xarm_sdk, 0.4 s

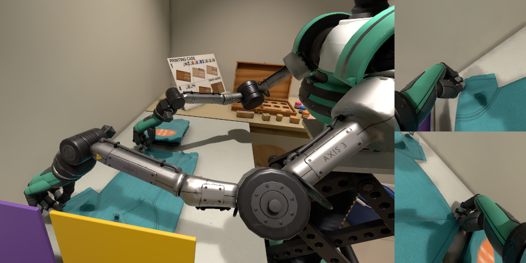R 617 4 21, 4 1 -100, 96 29 4, 0, tips 16 48 121, 26 53 125, 4 55 125, -12 49 122, -28 51 109. L 682 314 41, 5 0 -100, -100 -5 -5, 0, tips 14 -50 122, 21 -55 126, 4 -52 124, -13 -50 122, -27 -52 109. Base. Camera 307 592 438, 17 -87 -47, -98 -22 5
right.set_servo_cartesian([617.1, 3.6, 20.9, 177.9, 0.1, 107.1])
right.set_gripper_position(0)
right.move_thumb(15.6, 47.8, 121.0)
right.move_index(26.5, 52.7, 124.8)
right.move_middle(3.7, 54.6, 124.7)
right.move_ring(-12.5, 49.1, 121.9)
right.move_little(-27.8, 51.3, 109.1)
left.set_servo_cartesian([682.4, 314.0, 41.5, -177.3, 0.1, -87.0])
left.set_gripper_position(0)
left.move_thumb(14.5, -49.8, 121.6)
left.move_index(21.4, -55.4, 126.2)
left.move_middle(3.8, -51.9, 124.4)
left.move_ring(-12.5, -49.9, 121.9)
left.move_little(-27.3, -51.9, 109.3)
base.move(0.0, 0.0, 0.0)

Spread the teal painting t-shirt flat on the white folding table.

right.set_servo_cartesian([616.7, 3.6, 25.5, 179.3, 0.1, 107.6])
right.set_gripper_position(176)
right.move_thumb(15.0, 24.0, 123.9)
right.move_index(21.2, 70.6, 125.5)
right.move_middle(3.8, 70.8, 124.8)
right.move_ring(-12.5, 74.9, 123.9)
right.move_little(-29.1, 71.0, 110.4)
left.set_servo_cartesian([684.9, 312.5, 42.1, -178.0, 0.0, -87.0])
left.set_gripper_position(176)
left.move_thumb(15.7, -26.5, 124.2)
left.move_index(21.9, -70.0, 125.2)
left.move_middle(4.4, -73.7, 126.8)
left.move_ring(-12.5, -72.4, 121.9)
left.move_little(-28.4, -71.4, 110.3)
base.move(-0.1, 0.0, 0.0)
